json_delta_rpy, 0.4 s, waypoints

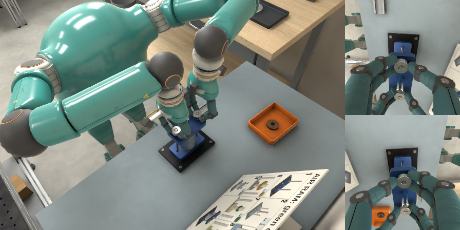R 484 -37 141, -2 10 -100, -100 0 2, 17, tips 0 -17 145, 12 17 146, -12 17 146. L 484 45 141, -3 -9 -100, 100 0 -3, 17, tips 0 17 145, 12 -17 146, -12 -17 146. Base. Camera 807 -303 749, -48 38 -79, 66 75 -4

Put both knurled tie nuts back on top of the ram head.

{"right": {"position": {"x": -4.9, "y": 2.1, "z": 8.6}, "rotation": {"roll": 0.2, "pitch": -2.6, "yaw": 0.0}, "grip": 0.26, "thumb": {"thumb_x": 0.0, "thumb_y": -10.1, "thumb_z": 0.0}, "index": {"index_x": 0.0, "index_y": 9.7, "index_z": 0.1}, "middle": {"middle_x": 0.0, "middle_y": 9.4, "middle_z": 0.1}}, "left": {"position": {"x": -5.1, "y": 1.3, "z": 7.6}, "rotation": {"roll": -0.3, "pitch": -2.9, "yaw": 0.0}, "grip": 0.26, "thumb": {"thumb_x": 0.0, "thumb_y": 10.3, "thumb_z": 0.1}, "index": {"index_x": 0.0, "index_y": -9.7, "index_z": 0.1}, "middle": {"middle_x": 0.0, "middle_y": -9.5, "middle_z": 0.1}}, "base": {"forward": -0.1, "left": -0.2, "turn_left": 0.0}}
